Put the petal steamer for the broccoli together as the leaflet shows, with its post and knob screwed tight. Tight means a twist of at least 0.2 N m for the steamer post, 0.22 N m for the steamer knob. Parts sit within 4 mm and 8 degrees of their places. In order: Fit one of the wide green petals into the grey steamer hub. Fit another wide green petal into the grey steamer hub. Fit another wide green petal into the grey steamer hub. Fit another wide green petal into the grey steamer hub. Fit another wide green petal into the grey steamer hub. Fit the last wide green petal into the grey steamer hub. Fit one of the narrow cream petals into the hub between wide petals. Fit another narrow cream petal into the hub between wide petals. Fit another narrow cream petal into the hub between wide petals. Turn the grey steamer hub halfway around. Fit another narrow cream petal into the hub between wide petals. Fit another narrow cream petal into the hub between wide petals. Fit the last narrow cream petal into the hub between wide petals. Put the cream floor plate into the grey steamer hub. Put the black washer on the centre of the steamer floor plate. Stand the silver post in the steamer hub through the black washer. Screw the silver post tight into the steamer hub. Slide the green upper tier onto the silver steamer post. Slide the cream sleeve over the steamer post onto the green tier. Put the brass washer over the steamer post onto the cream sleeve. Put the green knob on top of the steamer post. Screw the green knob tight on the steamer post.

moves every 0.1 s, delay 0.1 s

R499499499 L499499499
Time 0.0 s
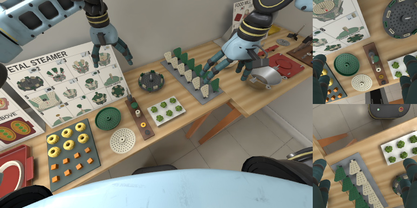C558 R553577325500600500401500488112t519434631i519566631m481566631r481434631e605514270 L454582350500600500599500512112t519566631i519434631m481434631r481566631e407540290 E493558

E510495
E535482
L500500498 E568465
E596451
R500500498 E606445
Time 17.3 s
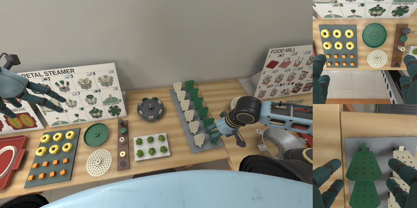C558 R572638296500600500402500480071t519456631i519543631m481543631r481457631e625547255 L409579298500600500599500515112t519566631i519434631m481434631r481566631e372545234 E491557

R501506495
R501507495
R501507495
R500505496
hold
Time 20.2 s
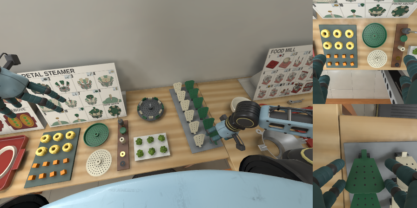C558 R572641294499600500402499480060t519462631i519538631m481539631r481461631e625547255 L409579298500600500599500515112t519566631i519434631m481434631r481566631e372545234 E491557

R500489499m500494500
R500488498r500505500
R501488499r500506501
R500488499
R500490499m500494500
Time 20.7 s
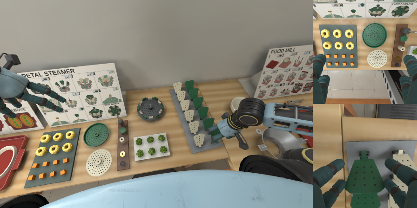C558 R573636294500600500402499480060t519462631i519538631m481539631r481461631e626545253 L409579298500600500599500515112t519566631i519434631m481434631r481566631e372545234 E491557

R500491499
Rr500507499
Rm500493500
hold
Rr500507499
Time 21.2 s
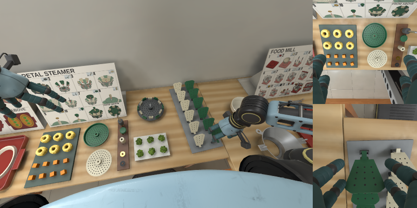C558 R573634294500600500402499480060t519462631i519538631m481539631r481462631e626544251 L409579298500600500599500515112t519566631i519434631m481434631r481566631e372545234 E491557

hold
Rm500492500
hold
hold
hold
Rm500492500
Rm500491499r500508499
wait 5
R499492502r500509500
R499483507m500491499
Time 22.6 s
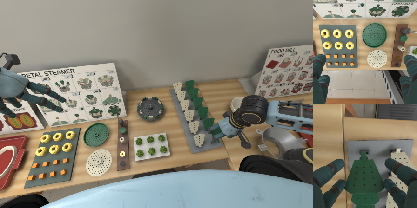C558 R572633294500600500402499480060t519462631i519538631m481538631r481461631e626544251 L409579298500600500599500515112t519566631i519434631m481434631r481566631e372545234 E491557

R498472513
R497466518500501500500r500510499
R492467521500506500500
R487472522500513500500
R482482521499519500500r500510499
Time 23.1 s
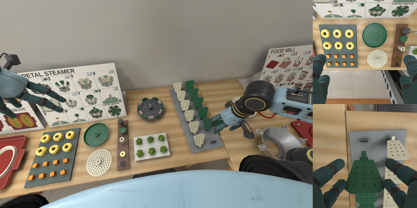C558 R571623301500600500401500483060t519462631i519538631m481538631r481461631e626544252 L409579298500600500599500515112t519566631i519434631m481434631r481566631e372545234 E491557

R479490519499522500500r500510499
R477496518499523500500
R476498517500523501500e491518531
R476499517500523501500r500510499e490516531
R476499517500522501500
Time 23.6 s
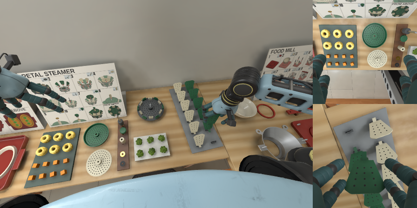C558 R561619309499600498402499518060t519462631i519538631m481538631r481462631e623553265 L409579298500600500599500515112t519566631i519434631m481434631r481566631e372544234 E491557

R476499517500522501500
R476498517499522501500r500511499
R475499517500523501500
R473499517500523501500m500490499
R473499516500523501500
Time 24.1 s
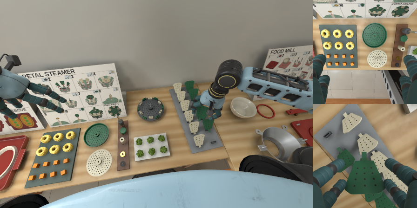C558 R552619316498600498411499545060t519462631i519538631m481538631r481462631e618558275 L409579298500600500599500515112t519566631i519434631m481434631r481566631e372545234 E491557

R474499516500523501500
R475499516500523501500
R475499516500523501500
R474500517500523501500
R472500517500522501500
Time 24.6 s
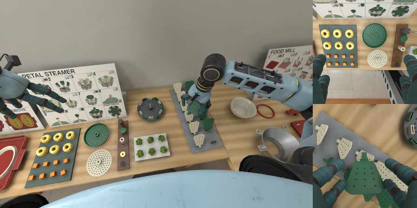C558 R541619324496600498432499574060t519462631i519538631m481538631r481462631e609565287 L409579298500600500599500515112t519566631i519434631m481434631r481566631e372545234 E491557

R473501517500522501500
R474501517501523502500
R474501516501523502500
R473500516501523502500e477504518
R472499515501522501500
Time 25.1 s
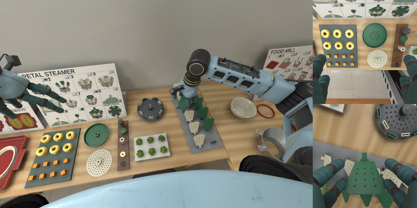C558 R529620331494600500459498591060t519462631i519538631m481538631r481462631e600569295 L409579298500600500599500515112t519566631i519434631m481434631r481566631e372545234 E491557

R471498515500522501500
R470500516501523501500
R470504518501522502500
R473516517501518502500
R477526514501513501500
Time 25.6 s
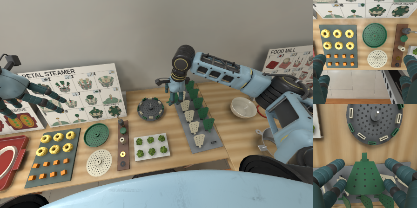C558 R518620338493600501487498599060t519462631i519538631m481538631r481462631e591570301 L409579298500600500599500515112t519566631i519434631m481434631r481566631e373545234 E491557

R486531509501508501500
R494528504
R499519501r500511500
R501510499
hold
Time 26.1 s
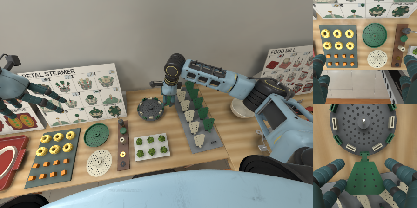C558 R514631341492600502496497600060t519462631i519538631m481538631r481462631e585575302 L409579298500600500599500515112t519566631i519434631m481434631r481566631e373545233 E491557

Rm500490499
hold
Rr500510499
R501500499
R500501499499500501500
R499502499498499503500
R498503500498499504500r500510498
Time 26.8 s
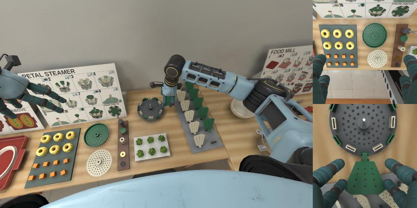C558 R513632341492600502496497600060t519462631i519538631m481538631r481462632e585575302 L409579298500600500599500515112t519566631i519434631m481434631r481566631e373545234 E491557

R498503500498499505500m500489499
R499503500498499504500
R500502500
R501501499499500502500
R501500499
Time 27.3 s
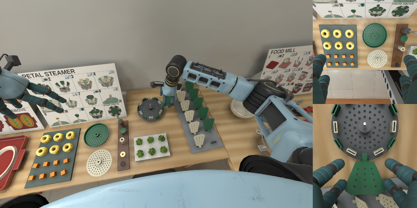C558 R512633341487599499495500600060t519462631i519538631m481538631r481462631e585576301 L409579298500600500599500515112t519566631i519434631m481434631r481566631e373545234 E491557

hold
hold
R501500499
R501502499501500501500
R501503499
R501503499
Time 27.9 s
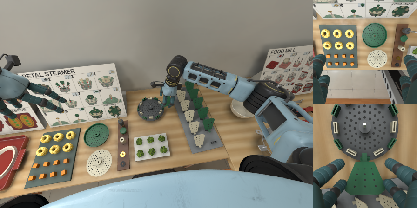C558 R512633341485599499495500600060t519462631i519538631m481538631r481462631e585576301 L409579298500600500599500515112t519566631i519434631m481434631r481566631e373545234 E491557

R501503499r500509499
R501503499501500500500m500489498
R501504499
R501504499
R501503499m500490499
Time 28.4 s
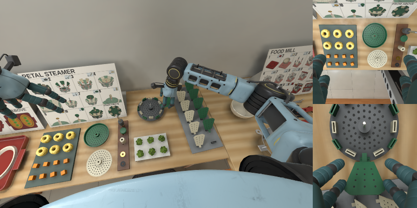C558 R512635341485599500495499600060t519462631i519538631m481537631r481462631e586577301 L409579298500600500599500515112t519566631i519434631m481434631r481566631e373545234 E491557

hold
hold
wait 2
R501501500499500501500r500510500
R501503501m500491500
R500504501
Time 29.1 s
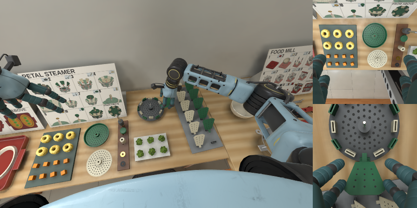C558 R512636341485599500495499600060t519462631i519538631m481537631r481462631e586577300 L409579298500600500599500515112t519566631i519434631m481434631r481566631e373545234 E491557

R500504501r500511499
R500504500
R501503499
R501503499
R501503499
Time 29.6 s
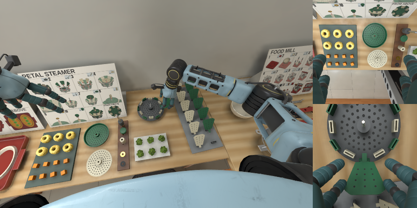C558 R512638342484599499495500600060t519462631i519538631m481538631r481462631e585578300 L409579298500600500599500515112t519566631i519434631m481434631r481566631e373545234 E491557

R501503499
R501503499
hold
hold
hold
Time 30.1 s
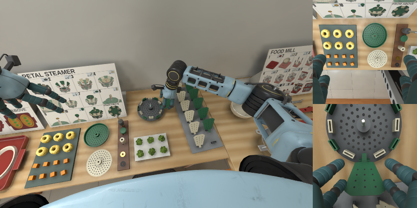C558 R512639342484599499495500600060t519462631i519538631m481538631r481463631e585579300 L409579298500600500599500515112t519566631i519434631m481434631r481566631e373545234 E491557

hold
R501501499
R501501498501500500500
R501502498
R501502499r500509499
hold
Rm500491499
hold
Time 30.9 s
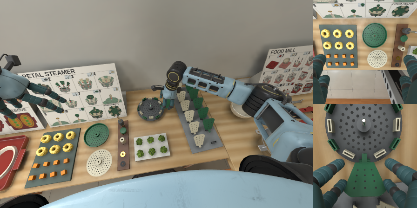C558 R512639342485599500495499600060t519462631i519538631m481537631r481463631e585579300 L409579298500600500599500515112t519566631i519434631m481434631r481566631e373545234 E491557

hold
Rt500494500i500506500m500499500r500501500
Rm500500501r500500501
Rm500501501r500499501
Rm500502500r500499500
Rm500502500r500498500
Rm500504500r500496500
Rm500504500r500496500
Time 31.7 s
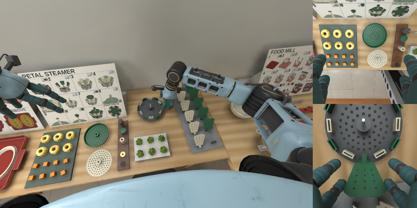C558 R512640342485599500495499600071t519456631i519543631m481539632r481461631e585579300 L409579298500600500599500515112t519566631i519434631m481434631r481566631e373545234 E491557

Rr500496500
hold
hold
R501490499
R502479499501499500500
R505467497501496500500
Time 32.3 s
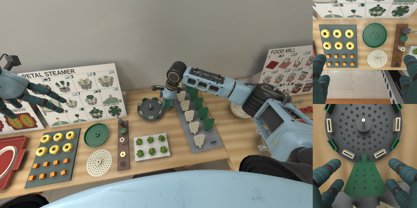C558 R512638342484599500495499600071t519456631i519543631m481543632r481457631e586578300 L409579298500600500599500515112t519566631i519434631m481434631r481566631e373545234 E491557

R508462495500492499500e509483504
R514469491500487498500
R519481488500482498500t500501500i500499500r500501500
R522492485500479497500i500499500r500500499
R524498484500478497500i500500499
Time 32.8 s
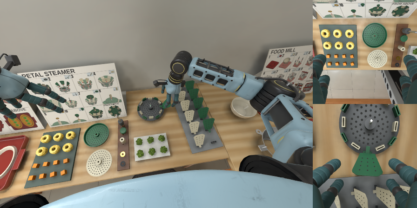C558 R517627339486599499480498598071t519456631i519543631m481543632r481457631e591573300 L409579298500600500599500515112t519566631i519434631m481434631r481566631e373545234 E491557

R524500483500477497500i500501500
R523501484501477497500i500501500
R524501484501477497500
R525500484501478497500
R526501484501478497500i500499500
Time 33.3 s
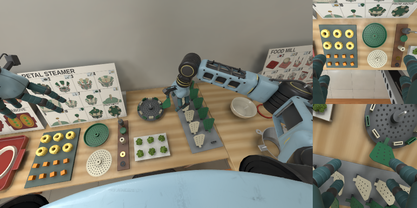C558 R525627333490599497452498588071t519457631i519544631m481543632r481457631e597571296 L409579298500600500599500515112t519566631i519434631m481434631r481566631e372545234 E491557

R526501484501478497500
R525501484502478497500
R525501484502478497500
R525501484502477497500
R525501484502477497500
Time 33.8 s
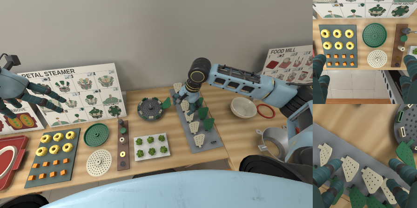C558 R536627327495600498427498569070t519457631i519543631m481543632r481457631e605568291 L409579298500600500599500515112t519566631i519434631m481434631r481566631e372545234 E491557

R526500485502477498500
R526500485502478498500
R527500487502478498500
R527500487503478498500
R527500487503478499500
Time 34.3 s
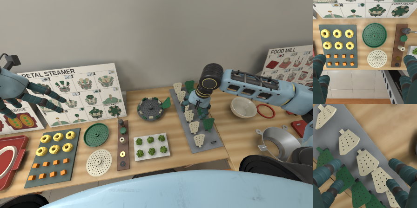C558 R546627321499600500409499542070t519457631i519543631m481543632r481457631e612565283 L409579298500600500599500515112t519566631i519434631m481434631r481566631e372545234 E491557

R527500486503478499500
R527500486503478499500
R528500486503478499500
R529501485503477499500
R530502485503477499500
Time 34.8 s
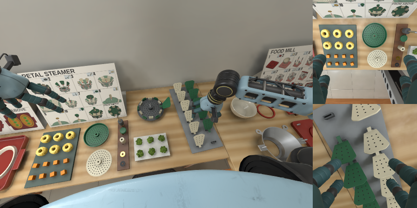C558 R558627316499600505400499508070t519457631i519543631m481543632r481457631e621557269 L409579298500600500599500515112t519566631i519434631m481434631r481566631e372545234 E491557

R530506485503478499500
R528511486502480500500
R520519489501486500500
R512523493501492500500
R505518497
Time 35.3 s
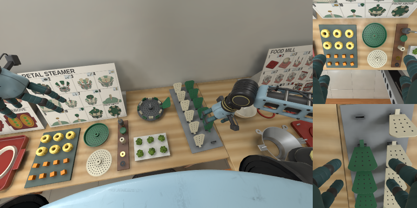C558 R568631311498600508402499482070t519457631i519543631m481543632r481457631e624551260 L409579298500600500599500515112t519566631i519434631m481434631r481566631e372545234 E491557

R502510498
hold
hold
hold
hold
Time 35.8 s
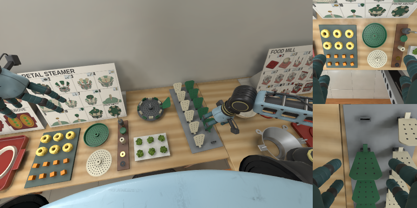C558 R570636310498600508402499479070t519457631i519543631m481543632r481457631e624551260 L409579298500600500599500515112t519566631i519434631m481434631r481566631e372545234 E491557

R499506501
R499512502499501500500
R499516501
R499515500
R499512499
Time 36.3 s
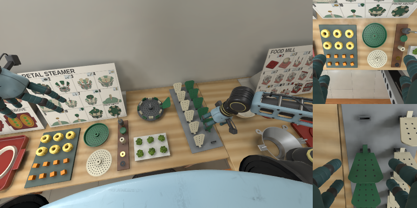C558 R569639311498600508402499480070t519457631i519543631m481543632r481457631e624553261 L409579298500600500599500515112t519566631i519434631m481434631r481566631e372545234 E491557

R499509499
hold
R500503499
hold
hold
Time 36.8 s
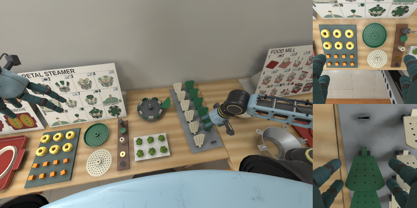C558 R569642311498600508402499480070t519457631i519543631m481543632r481457631e623555263 L409579298500600500599500515112t519566631i519434631m481434631r481566631e372545234 E491557

hold
Rt500505500i500495500m500496500r500506501
R499500499
Ri500495500
Rt500504500i500495500m500496500r500501500
Rt500508499i500488499m500488499r500513499
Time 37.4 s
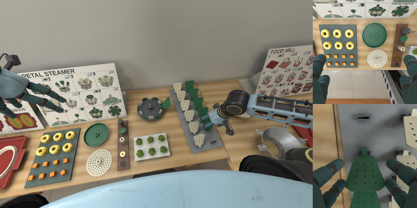C558 R569643311498600508402499480061t519462631i519539631m481541632r481460631e623555263 L409579298500600500599500515112t519566631i519434631m481434631r481566631e372545234 E491557

Rt500519496i500471494m500470494r500531493
Rt500528492i500459485m500456485r500545484
R500499499t500495501i500507501m500496500r500503500
Rm500496499
Rm500495499
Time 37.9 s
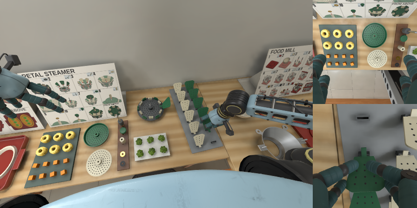C558 R569643311498600507402499480009t519484627i519508624m481539631r481463631e623555263 L409579298500600500599500515112t519566631i519434631m481434631r481566631e372545234 E491557

Rm500494499r500504500
Rm500493499r500506499
Rm500493500
Rm500492500r500507500
Rr500508500
Rm500491500r500509500
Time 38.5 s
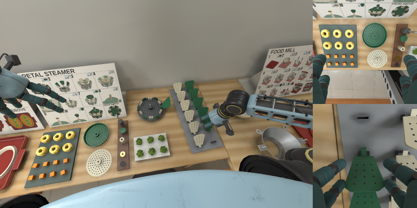C558 R569642311498600508402499480055t519465631i519535631m481539631r481461631e623555263 L409579298500600500599500515112t519566631i519434631m481434631r481566631e372545234 E491557

hold
Rm500490499r500510499
Rr500511499
Rm500489499
Rr500512499
Rm500488499
Rr500513499
R500498499m500487499
R501495499r500514498
R501492499m500486498r500515498
R501490498
R500489499m500485498r500515498
